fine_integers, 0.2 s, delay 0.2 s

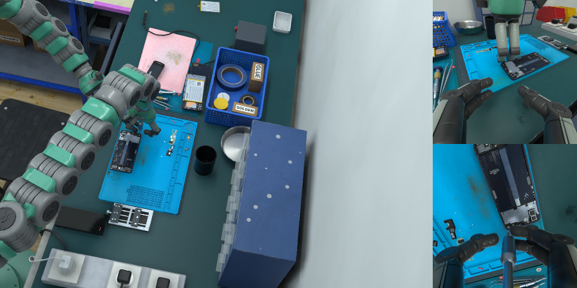R 684 184 40, -1 0 -100, -74 67 1, 17, tips 0 -18 129, 12 16 131, -12 17 131. L 611 279 51, 47 -72 -52, -84 -54 0, 40, tips 0 29 145, 12 -28 146, -12 -28 147. Camera 455 -762 1531, 26 48 -84, 95 -29 13
68387,18417,3997,12647,-28704,-59,1671,0,-1751,12949,1152,1600,13060,-1151,1660,13067,61092,27934,5120,20967,-11453,11889,3980,0,2899,14515,1152,-2793,14648,-1152,-2788,14660

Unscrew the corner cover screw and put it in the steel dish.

68026,18264,3937,3585,-31099,19,1700,0,-1807,13035,1152,1586,13063,-1151,1727,12991,61088,27942,5125,20968,-11452,11890,3998,0,2910,14512,1151,-2805,14642,-1152,-2799,14654
